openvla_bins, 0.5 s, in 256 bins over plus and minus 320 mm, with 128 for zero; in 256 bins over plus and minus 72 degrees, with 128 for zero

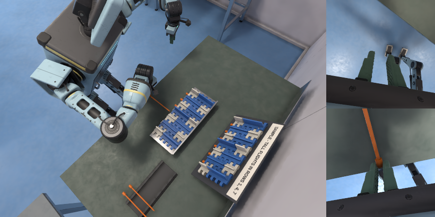R -86 -85 1047, 1 43 90, -66 68 -32, 11. L 59 -430 1126, 0 44 90, -36 84 -40, 24. Base. Camera 962, -1 -43 -90

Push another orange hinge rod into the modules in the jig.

135 134 125 128 128 128 0 128 128 128 128 128 128 55 128 128 128
